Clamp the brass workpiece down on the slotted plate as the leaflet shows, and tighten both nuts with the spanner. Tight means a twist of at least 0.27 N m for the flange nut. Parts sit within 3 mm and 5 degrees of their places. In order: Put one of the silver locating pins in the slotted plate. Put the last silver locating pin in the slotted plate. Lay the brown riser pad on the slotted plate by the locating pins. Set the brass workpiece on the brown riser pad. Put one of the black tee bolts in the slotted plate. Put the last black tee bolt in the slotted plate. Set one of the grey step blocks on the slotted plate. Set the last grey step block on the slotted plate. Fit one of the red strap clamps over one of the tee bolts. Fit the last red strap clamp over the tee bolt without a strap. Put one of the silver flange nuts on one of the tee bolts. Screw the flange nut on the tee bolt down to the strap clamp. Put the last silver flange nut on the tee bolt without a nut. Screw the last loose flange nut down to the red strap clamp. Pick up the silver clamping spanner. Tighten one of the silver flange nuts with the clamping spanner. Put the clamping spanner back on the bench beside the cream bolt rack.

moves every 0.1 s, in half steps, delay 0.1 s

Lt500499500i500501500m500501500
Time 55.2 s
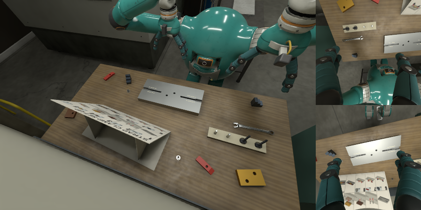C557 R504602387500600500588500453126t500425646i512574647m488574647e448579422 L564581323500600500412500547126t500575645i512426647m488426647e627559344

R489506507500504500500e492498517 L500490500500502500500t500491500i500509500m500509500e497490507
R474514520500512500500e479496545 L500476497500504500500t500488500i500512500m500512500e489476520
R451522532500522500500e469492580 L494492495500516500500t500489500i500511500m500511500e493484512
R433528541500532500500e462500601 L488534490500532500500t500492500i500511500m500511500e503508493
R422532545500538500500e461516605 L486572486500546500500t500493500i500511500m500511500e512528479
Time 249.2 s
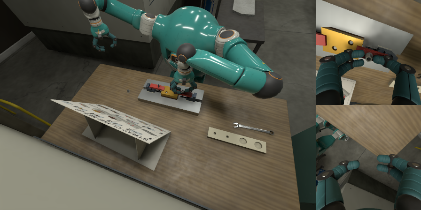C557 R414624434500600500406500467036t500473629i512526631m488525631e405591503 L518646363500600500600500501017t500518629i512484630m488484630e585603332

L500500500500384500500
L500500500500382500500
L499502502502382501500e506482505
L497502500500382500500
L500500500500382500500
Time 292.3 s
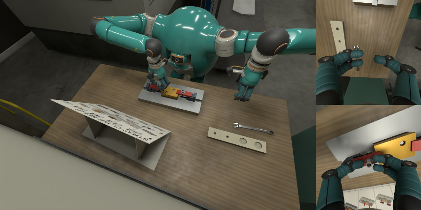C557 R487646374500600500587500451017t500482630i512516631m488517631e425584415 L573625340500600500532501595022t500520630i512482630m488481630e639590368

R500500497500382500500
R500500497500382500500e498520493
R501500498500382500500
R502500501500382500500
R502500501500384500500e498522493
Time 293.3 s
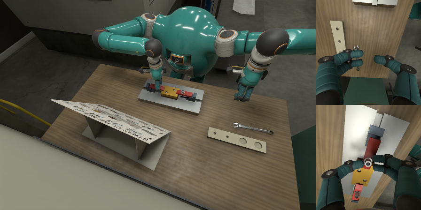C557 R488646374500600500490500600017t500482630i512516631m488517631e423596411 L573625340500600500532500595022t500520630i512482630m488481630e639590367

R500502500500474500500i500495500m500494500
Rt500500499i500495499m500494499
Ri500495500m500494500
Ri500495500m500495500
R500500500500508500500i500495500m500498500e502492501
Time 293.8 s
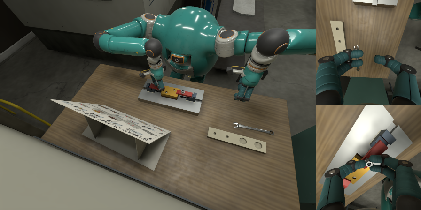C557 R488646374500600500460500592006t500486630i512510631m488509631e423599410 L573625340500600500532501595022t500520630i512482630m488481630e639590367

R500500500500548500500t500502499i500500499e499486504
R500500500500590500500t500504498i500500499m500499499
R500502500500608500500t500506496i500499498m500497497e503480505
R500500500500612500500i500497498m500496497
R500500500500614500500t500506497m500495497
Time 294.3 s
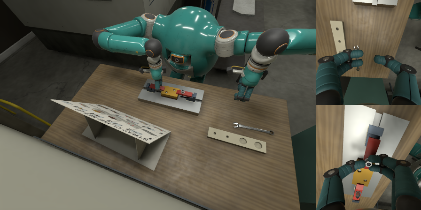C557 R488646374500600500514500599005t500486630i512508630m488508631e423595411 L573625340500600500532501595022t500520630i512482630m488481630e639590368

R500500500502614501500e502476507
R500500500503612500500m500495498
R500500500500612500500
R499500502500614500500e501478508
R499502502500614500500
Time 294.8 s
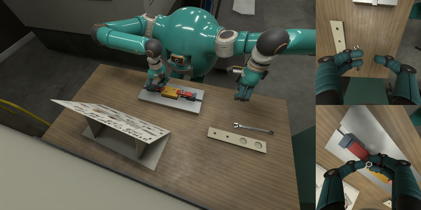C557 R488646374500600500593500537004t500486630i512508630m488508631e424590413 L573625340500600500532501595022t500520630i512482630m488481630e639590367

R500502500500612500500
R502502501500612500500e504476508
R502502501500614500500
R502502501501614498500e507474508
R500500500501612498500
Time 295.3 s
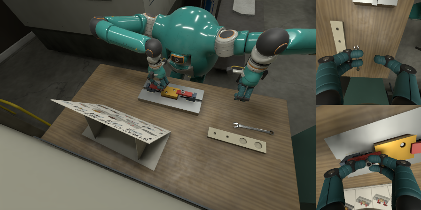C557 R487646374500600500578500438004t500486630i512508630m488508631e425583415 L573625340500600500532501595022t500520630i512482630m488481630e639590367

R500502500500612500500
R500500500502614501500e512472507
R502500501500614500500
R501500498500612500500
R501502498500612500500e515472507
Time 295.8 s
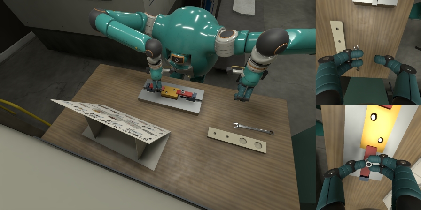C557 R488647374500600500485500401004t500486630i512508630m488508631e427576417 L573625340500600500532500595022t500520630i512482630m488481630e639590368

R501502498500614500500
R501500498500614500500 L500500500
R501500498500612500500e517470511
R500500500500612500500
R500500500500614500500
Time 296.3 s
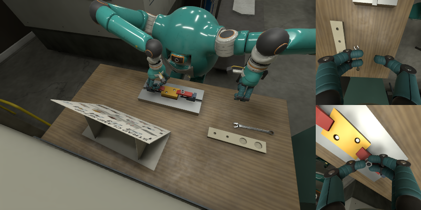C557 R488647374500600500407500463004t500486630i512508630m488508631e431569419 L573625340500600500532501595022t500520630i512482630m488481630e639590367

R498500499500606500500e521470509
R500500500500566500500
R500500500500524500500
R500500500
hold
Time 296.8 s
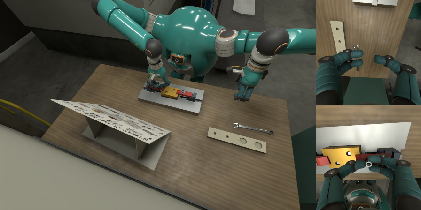C557 R488647374501600500406500534004t500487630i512508630m488508631e435563421 L573625340500600500532501595022t500520630i512482630m488481630e639590367

Rt500504497i500498499m500496498
Rt500502499i500499500m500499499
Rt500499500i500501500m500501500
Rt500498500i500502500m500502500
Rt500496500i500504500m500504500
Rt500495500i500505500m500505500
Rt500497500i500507500m500507500
Rt500499500
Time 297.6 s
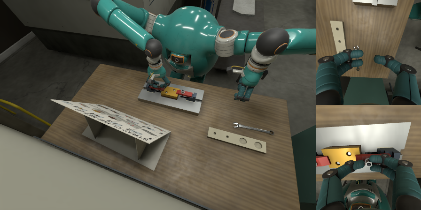C557 R488646374501600500406500534011t500483630i512511630m488511631e435563421 L573625340500600500532501595022t500520630i512482630m488481630e639590367

hold
hold
R500500500500492500500
R500500500500452500500
R499502502500408500500
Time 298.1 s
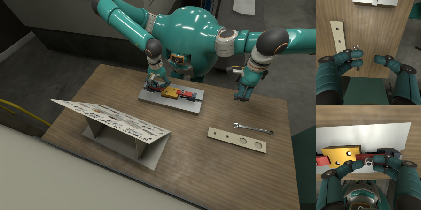C557 R488646374501600500405500531018t500482630i512516630m488517631e435564421 L573625340500600500532501595022t500520630i512482630m488481630e639590368

R499502502500388500500e479530491
R499502502500384500500
R502500501500382500500e485528490
R500500500498382499500
R500500500498384499500e486528491
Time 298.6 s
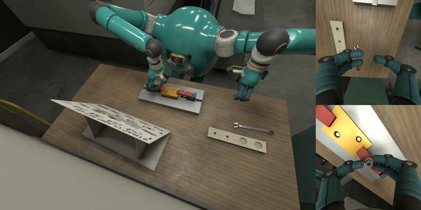C557 R488647374500600500421500439018t500482630i512516630m488517631e430571418 L573625340500600500532501595022t500520630i512482630m488481630e639590367

R500500500500384500500t500501500
R500500500500382500500e490528490
R500500500500382500500
R500500500500382500500e491524492
R500500500500382500500
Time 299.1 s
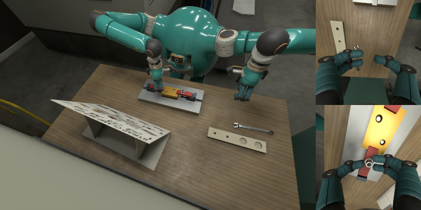C557 R488647374500600500518500402017t500483630i512516630m488517631e426579416 L573625340500600499532501595022t500520630i512482630m488481630e639590367

R500500500500384500500
R499502502500384500500e491524495
R498500499500382500500
R498500499500382500500
R500500500500382500500e496524492
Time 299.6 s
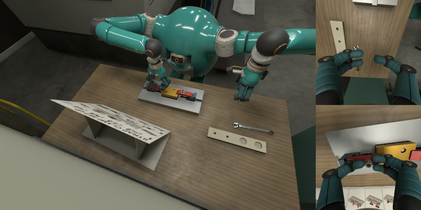C557 R488647374500600500595500470017t500483630i512516630m488517631e424586414 L573625340500600500532500595022t500520630i512482630m488481630e639590367

R500502500500382500500
R501500498500384500500e501516493
R501500498500384500500
R501498498498382499500
R500500500498382499500e499520494
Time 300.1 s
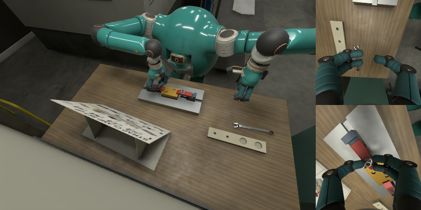C557 R488647374500600500571499571017t500483630i512516630m488517631e423592412 L573625340500600500532501595022t500520630i512482630m488481630e639589368

R502500501500382500500
R502500501500390500500t500504500i500496501m500495500
R500500500500432500500t500505500
R500500500500476500500i500495500m500495500
R500500500500496500500t500504500i500494500m500494500
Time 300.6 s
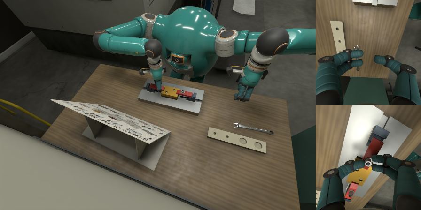C557 R488646374501600501484500599011t500486630i512514631m488514631e423598411 L573625340500600500532501595022t500520630i512482630m488481630e639590368

Rt500498500m500495500
Ri500497500m500494500
R500502500500508500500t500500499i500499499m500499499
R500500500500548500500t500504498i500498498m500499498e499486504
R500500500500592500500t500506498i500497498m500498498
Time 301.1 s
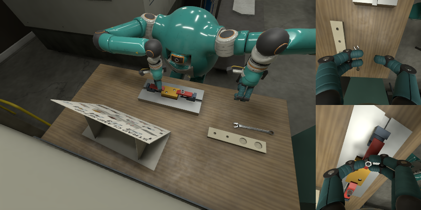C557 R488646374501600501484500599005t500485630i512509631m488507631e423598411 L573625340500600500532501595022t500520630i512482630m488481630e639590367

R498500499499614502500t500506498i500496498m500497498
R497500500500618500500e501476508
R499500502500618500500i500495498m500496498
R499500502502618501500
R502500501500618500500e503478505
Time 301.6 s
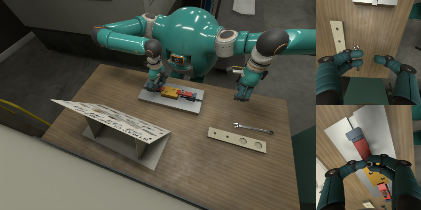C557 R487647374500600500573500568003t500488629i512509630m488507630e423592413 L573625340500600500532500595022t500520630i512482630m488481630e639590367

R502500501500618500500
R500502500500618500500e504474508
R500502500501618498500
R502502501500618500500e505472509
R500502503500618500500
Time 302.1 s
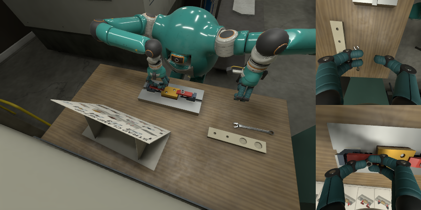C557 R487647374500600500594500466002t500488629i512508631m488507630e424586414 L573625340500600500532500595022t500520630i512482630m488481630e639590367

R502502501500616500500
R502502501501616498500e507476508
R501502498500618500500
R503502500502618501500
R502502501502618501500e515470507
